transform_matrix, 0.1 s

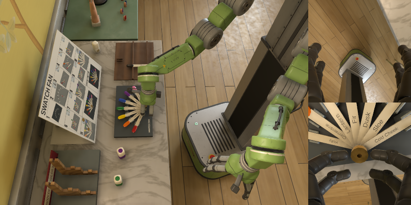R 516 -38 835, 0 0 -100, -43 -90 0, 33, tips 18 -24 131, 18 25 131, -18 24 130, -18 -24 130. L 386 397 1014, 16 -2 -99, 61 -79 12, 126, tips 18 74 147, 18 -74 147, -18 -74 147, -18 74 147. Base. Camera 704 535 1898, -18 -48 -86, -95 32 2
right matrix: 0.903 -0.429 -0.002 0.516 -0.429 -0.903 -0.002 -0.038 0.000 0.003 -1.000 0.835; gripper: 0.033; thumb: 0.018 -0.024 0.131; index: 0.018 0.025 0.131; middle: -0.018 0.024 0.130; ring: -0.018 -0.024 0.130
left matrix: 0.778 0.607 0.163 0.386 0.618 -0.786 -0.019 0.397 0.116 0.116 -0.986 1.014; gripper: 0.126; thumb: 0.018 0.074 0.147; index: 0.018 -0.074 0.147; middle: -0.018 -0.074 0.147; ring: -0.018 0.074 0.147
base: 0.000 0.000 0.000

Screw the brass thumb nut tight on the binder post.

right matrix: 0.999 0.046 -0.001 0.515 0.046 -0.999 -0.004 -0.047 -0.001 0.004 -1.000 0.836; middle: -0.018 0.023 0.130
left matrix: 0.778 0.607 0.163 0.386 0.618 -0.786 -0.019 0.397 0.117 0.115 -0.986 1.014
